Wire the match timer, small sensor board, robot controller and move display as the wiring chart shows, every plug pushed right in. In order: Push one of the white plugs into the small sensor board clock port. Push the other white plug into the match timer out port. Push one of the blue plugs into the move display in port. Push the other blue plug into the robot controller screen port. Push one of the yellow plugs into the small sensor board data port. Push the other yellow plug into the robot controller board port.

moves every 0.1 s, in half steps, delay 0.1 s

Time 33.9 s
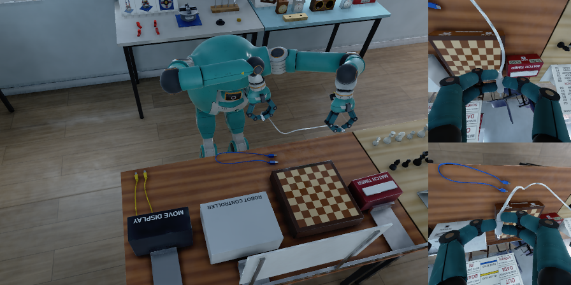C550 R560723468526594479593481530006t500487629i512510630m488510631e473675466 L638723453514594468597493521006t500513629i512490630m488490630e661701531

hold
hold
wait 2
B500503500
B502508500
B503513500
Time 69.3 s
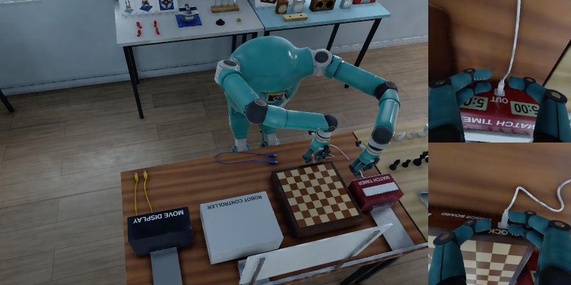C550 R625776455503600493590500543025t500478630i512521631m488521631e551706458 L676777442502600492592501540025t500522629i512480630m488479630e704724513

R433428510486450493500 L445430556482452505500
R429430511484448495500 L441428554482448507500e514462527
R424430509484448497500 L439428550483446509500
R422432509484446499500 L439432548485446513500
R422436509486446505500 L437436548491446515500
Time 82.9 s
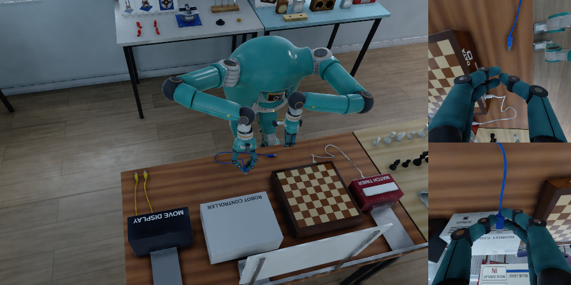C550 R542754428506594467598501519007t500488645i512511646m488513647e471696479 L593761465504599489500511599001t500510643i512492645m488492645e664715484

L472518498506500498500
L476516498506500498500
L480516499504500498500
L484514499504500500500
L486514499504500500500
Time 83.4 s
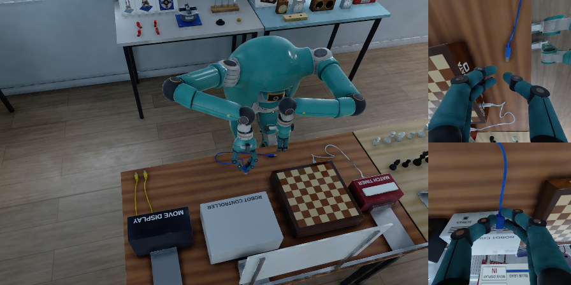C550 R542754428506594467598501519007t500488645i512511646m488513647e471697479 L586766464506600495500505600010t500514645i512487646m488487646e655717482

L488514499
L492514499
L496510498
L498506500500500500500
hold
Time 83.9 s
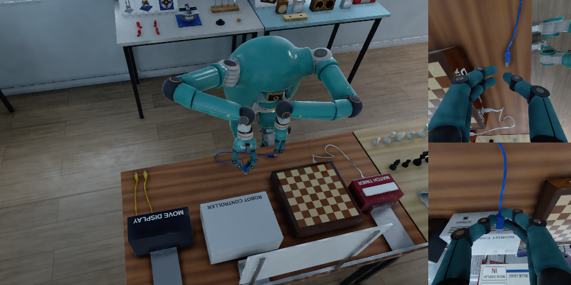C550 R542754428506594467598501519007t500488645i512511646m488513647e471697479 L584769464507600496500504600010t500514645i512487646m488487646e653719481

hold
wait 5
L494514500502498500500
L488530503
L482544503500498500500
L480548503500496500500
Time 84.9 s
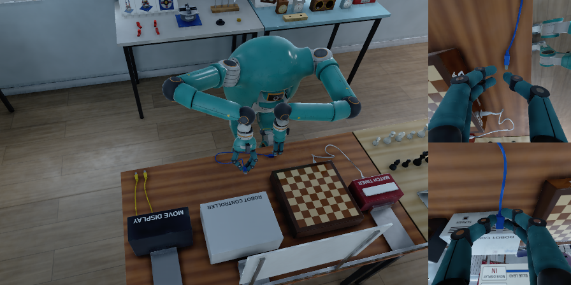C550 R542754428506594467598501519007t500488645i512511646m488513647e471697479 L583772464507600497500503600010t500514645i512487647m488487646e652720481

L484548503
L490542503500498500500
L496534502502498500500
L498526502508500501500
L500516502520500501500
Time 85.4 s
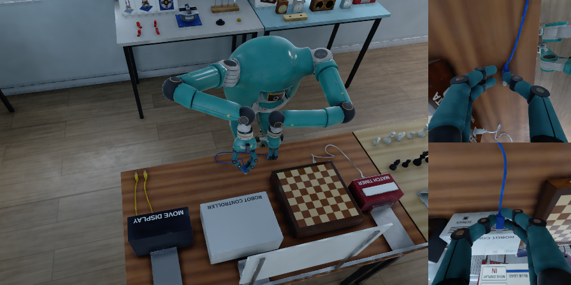C550 R542754428506594467598501519007t500488645i512511646m488513647e471697479 L580784465508600498497502600010t500514645i512487647m488487646e648727481

L500516504532500500500
L501516508536500500500t500503502
L501518512532500500500t500505503
L501518514t500506503
L501512516498500500500
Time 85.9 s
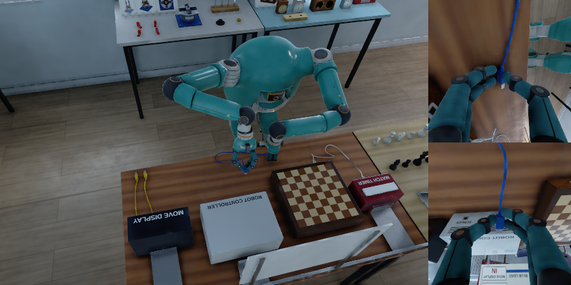C550 R542754428506594467598501519007t500488645i512511646m488513647e471697479 L580786467507597523497477597010t500514645i512487647m488486646e645732481

L501510516482500499500e518492501
L499506518470500500500
L499506516468500500500t500499500i500498501
L497506514474500500500t500498499
L499506508486502499500i500498501
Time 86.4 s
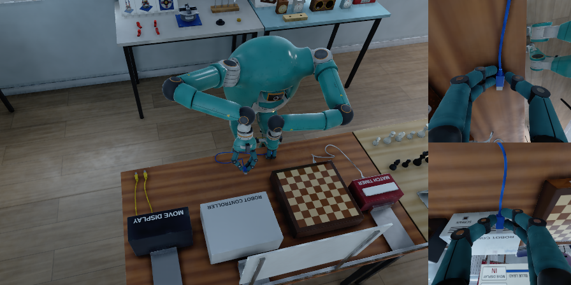C550 R542754428506594467598501519007t500488645i512511646m488513647e471697479 L580788471506600507497493600013t500517646i512487646m488486646e649730481

Li500498501
Lt500499500m500501500
hold
Li500502501m500501500
Lt500501500i500504501m500500499
Lm500500499
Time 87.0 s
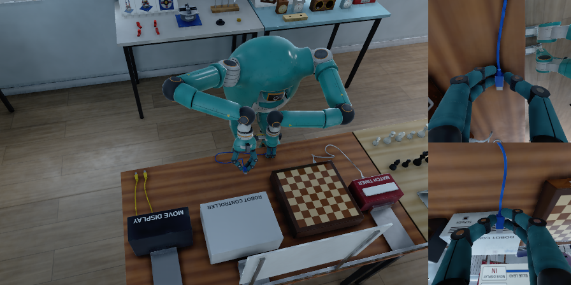C550 R542754428506594467598501519007t500488645i512511646m488513647e471697479 L579788471507600500498500600012t500515646i512487646m488485647e649730481

Li500505500
Lt500499500i500505500m500499501
Lt500499500i500505500
Li500502500
Lt500493497i500505498m500505498
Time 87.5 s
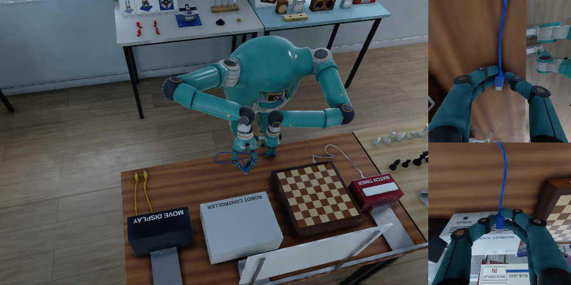C550 R542754428506594467598501519007t500488645i512511646m488513647e471697479 L579788471507600500497500600011t500516646i512490647m488484647e649730481

Lt500486494i500510496m500510496
Lt500481491i500514493m500514494
Li500514494m500514495
hold
hold
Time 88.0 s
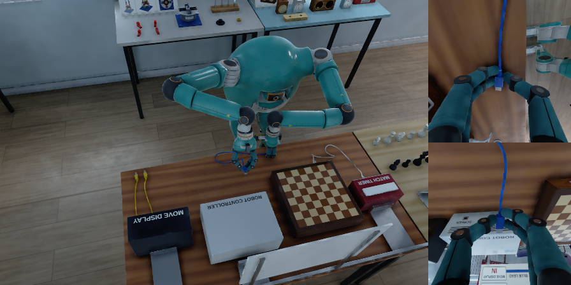C550 R542754428506594467598501519007t500488645i512511646m488513647e471697479 L579788471507600500498500600007t500513645i512491646m488486646e649730481

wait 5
R500496498 L500496502
R500488496 L502484500500502500500
R499476492500498500500 L508456495498510500500
R499462488500496502500 L515432491496518500500
R499446484498494502500 L523416484492526503500
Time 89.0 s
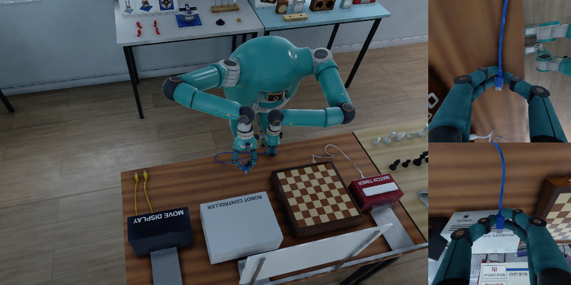C550 R542752427506594467598501520007t500488645i512511646m488513647e471696479 L580784471507600500501500600007t500513645i512491646m488487646e650728481

R499434480498494502500e510478501 L533410480488534505500
R496428476498496502500e510476501 L540408473486540505500
R496426474498496502500e514478497 L546410469484542503500
R496434476498496502500 L550414467482544501500
R499444482498496502500 L552418465482546499500
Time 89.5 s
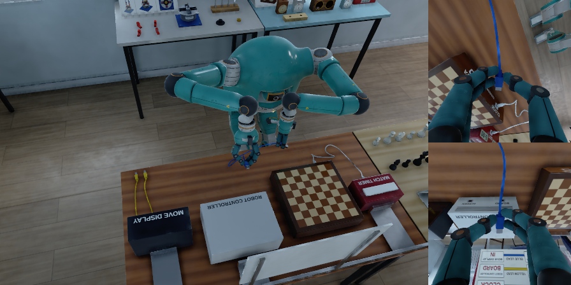C550 R541732421506594466597503525007t500488645i512511646m488513647e475690478 L590757464500599485536514592007t500513645i512492646m488487646e664712484

R499456486498496502500 L556422460484548497500
R499466488498496502500 L559422458484548495500
R499478492 L561426456485550491500
R500488496 L561428456487552485500
L557436458489550483500e528464524
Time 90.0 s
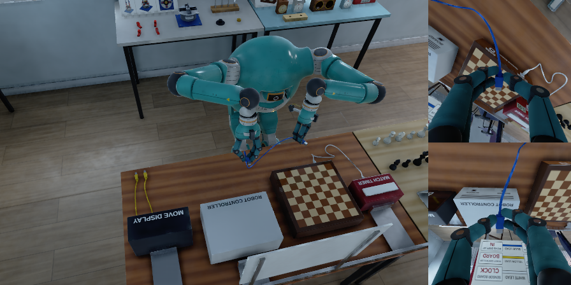C550 R540723418506594465596504528007t500488645i512511646m488513647e477688477 L604738454494596473569523568007t500513645i512491646m488487646e675705490

R498498500 L552442463491548485500e523468523
L542454469491542485500e517484515
L535466476491536487500e513490511
L523478484491526491500e511492509
R500502500 L511488491494516494500
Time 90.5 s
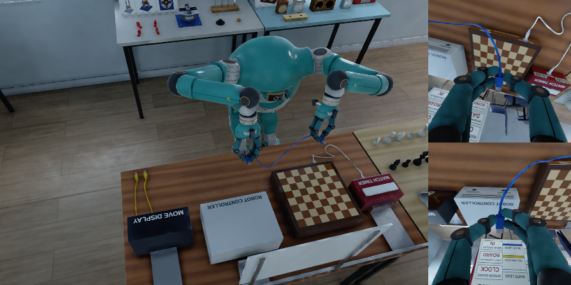C550 R540722418506594465596504527007t500488645i512511646m488513647e477688477 L618724444495594467594516530007t500513645i512491646m488487646e681699495

L504496496
L502498498
hold
hold
hold
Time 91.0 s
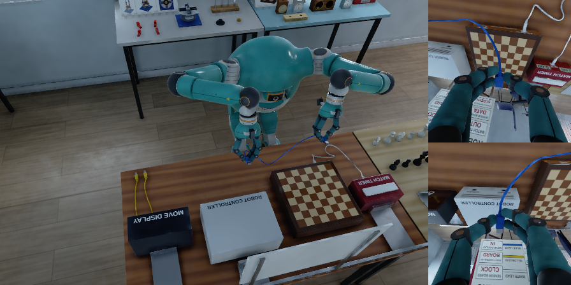C550 R540722418506594465596504527007t500488645i512511646m488513647e477688477 L619723443495594465596515525007t500513645i512491646m488487646e682699496

hold
hold
hold
B500499500
B500497500
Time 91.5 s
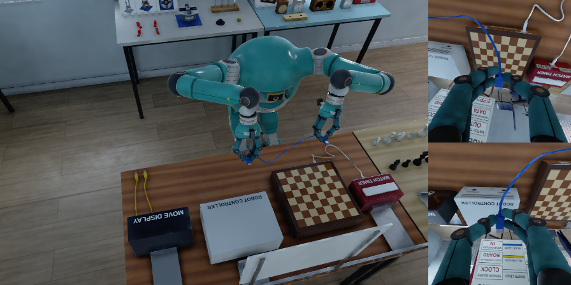C550 R540722418506594465596504527007t500488645i512511646m488513647e477688477 L619723443495594465596515525007t500513645i512491646m488487646e682699495

B500493500
B500489500
B500486500
B500483500
B501480500
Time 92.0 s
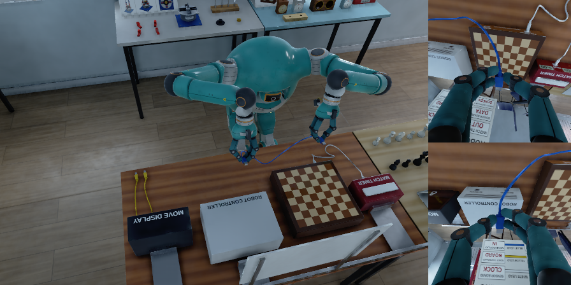C550 R536722417506594465596505527007t500488645i512511646m488513647e473688476 L614723442495594465596515525007t500513645i512491646m488487646e678699495

B501477499
B501474499
B500471499
B500469500
B501467500
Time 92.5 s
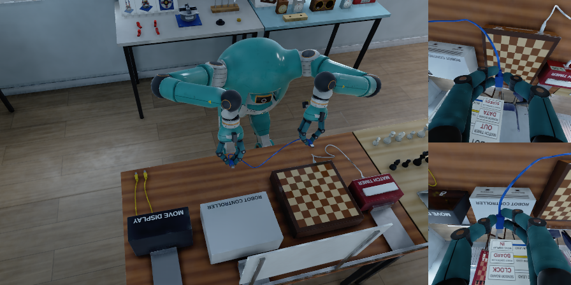C550 R523722414505594465596505527007t500488645i512511646m488513647e460688473 L602723439494594465596515525007t500513645i512491646m488487646e665699491

B501465499
B501464499
B501462499
B501461499
B501461499
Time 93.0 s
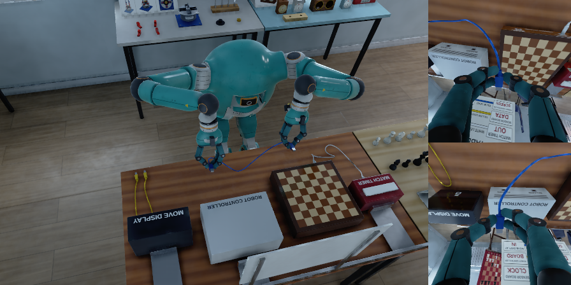C550 R505722409505594465596505527007t500488645i512511646m488513647e442688469 L583723434494594465596515525007t500513645i512491646m488487646e646699486

B501461499
L500500500 B501461499
B501461499
B501461500
B501462500
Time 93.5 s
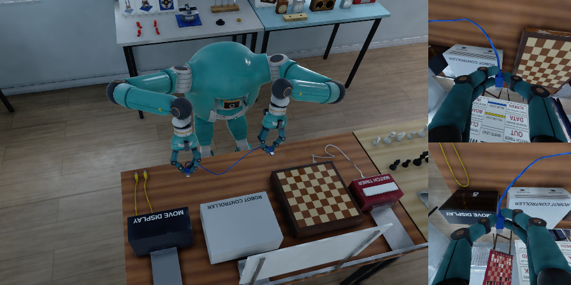C550 R483722404505594465596504527007t500488645i512511646m488513647e421688464 L562723429494594465596515524007t500513645i512491646m488487646e626699480

B501464499
B501465499
B501467499
B501469499
B501472499
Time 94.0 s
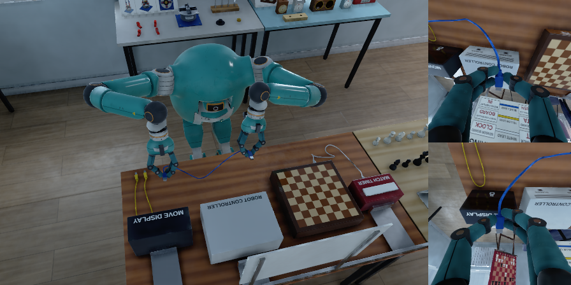C550 R464723399505594465596504526007t500488645i512511646m488513647e402688459 L543723424494594465596515524007t500513645i512491646m488487646e607699475

B501474500
B501477500
B500479500
B500483499
B500486499
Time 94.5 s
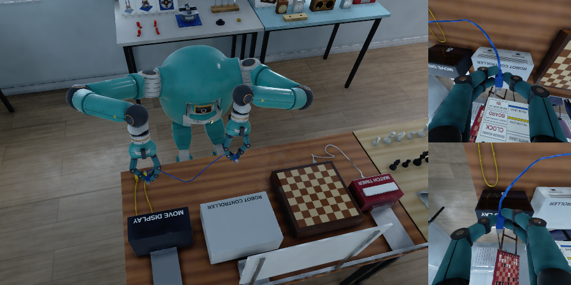C550 R450723396505594465596504526007t500488645i512511646m488513647e387688456 L529723420494594465596515524007t500513645i512491646m488487646e592699471

B501489500
B500493500
B500497500
hold
hold
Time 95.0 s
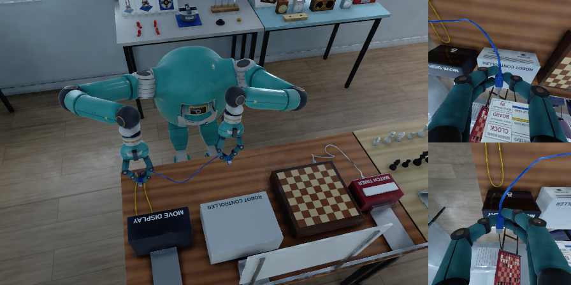C550 R446723395505594465596504526007t500488645i512511646m488513647e384688455 L524723419494594465596515524007t500513645i512491646m488487646e588699470

hold
hold
hold
hold
hold
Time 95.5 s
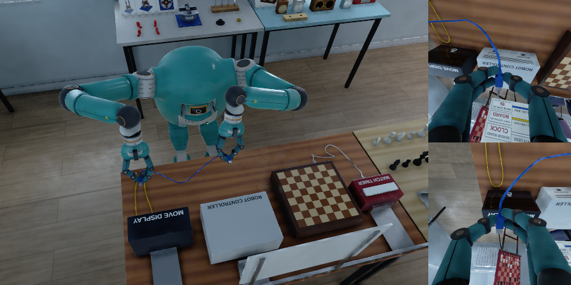C550 R446722395505594465596504526007t500488645i512511646m488513647e384688455 L525723419494594465596515524007t500513645i512491646m488487646e588699470

hold
R500506500502500500500 L498506500
R502516500504500500500 L496514498502500500500
R508536499506498498500 L492530497504500498500
R512554499510498497500 L486546493506500498500
R514576499514498497500 L479566491508500497500
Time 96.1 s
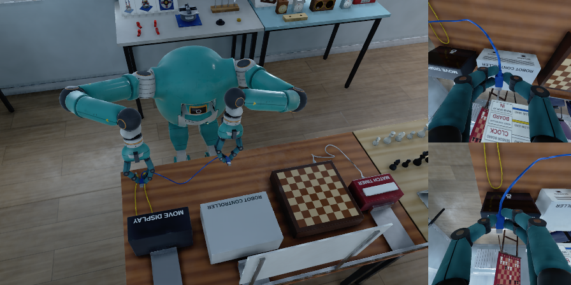C550 R447726395506594468596503527007t500488645i512511646m488513647e384690454 L524726419495594466596514524007t500513645i512491646m488487646e588700469

R516590499514496495500 L475578490508500497500
R518602499514496495500e505528484 L475588490508500497500
R520604499514496495500e511526481 L473590490508500497500
R520606499516498495500 L473592490508500497500
R518604499514498495500 L473592490508500497500
